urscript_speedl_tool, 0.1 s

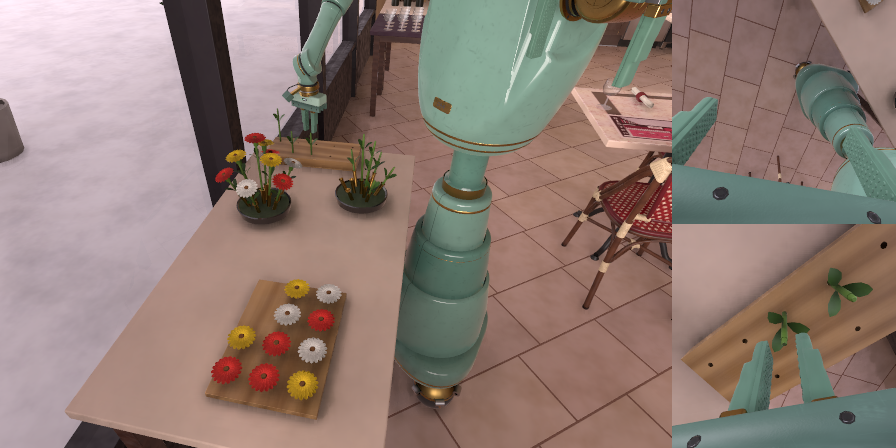R -88 612 1262, 0 100 0, -84 0 55, 22. L 294 158 508, 0 100 0, -49 0 87, 110. Base. Camera 1551, 0 63 77, 100 0 0

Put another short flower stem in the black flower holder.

speedl(in_tool([-0.003, 0.004, 0.036, 0.00, 0.00, 0.00]), a=5) # right
rq_move(204) # right
speedl(in_tool([0.000, 0.000, 0.000, 0.00, 0.00, 0.00]), a=5) # left
rq_move(0) # left
set_base([0.000, 0.000, 0.00])
